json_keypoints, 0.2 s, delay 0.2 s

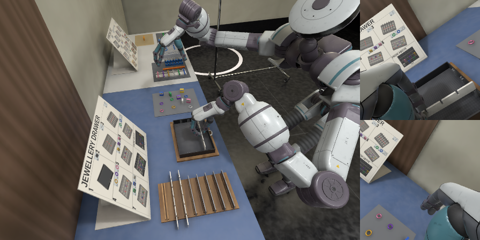R 746 -274 234, 0 0 -100, 100 0 0, 119, tips 21 -14 152, 30 130 154, 6 130 155. L 719 94 54, 7 -1 -100, -99 14 -7, 0, tips 21 -48 152, 29 -66 154, 6 -67 154. Base. Camera 966 719 742, -17 -71 -68, -96 28 -5
{"right": {"points": [746.1, -274.4, 354.0, 676.6, -274.4, 234.0, 815.6, -274.3, 234.0], "thumb": [21.3, -13.5, 151.9], "index": [30.0, 129.6, 153.6], "middle": [5.7, 130.2, 154.5]}, "left": {"points": [709.8, 95.4, 173.4, 708.8, 95.6, 53.0, 728.5, 92.8, 54.5], "thumb": [21.0, -47.7, 152.2], "index": [29.5, -65.7, 154.3], "middle": [6.1, -67.0, 154.2]}, "base": [0.0, 0.0, 0.000]}

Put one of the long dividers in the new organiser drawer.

{"right": {"points": [746.1, -274.1, 354.0, 676.7, -274.2, 234.0, 815.7, -274.1, 234.0], "thumb": [21.3, -13.4, 152.0], "index": [30.0, 129.5, 153.6]}, "left": {"points": [709.9, 98.7, 167.5, 708.8, 97.2, 47.1, 728.9, 94.5, 48.6], "thumb": [21.3, -58.6, 148.5], "index": [29.8, -58.1, 151.0], "middle": [5.8, -63.3, 152.3]}, "base": [0.0, 0.1, 0.000]}
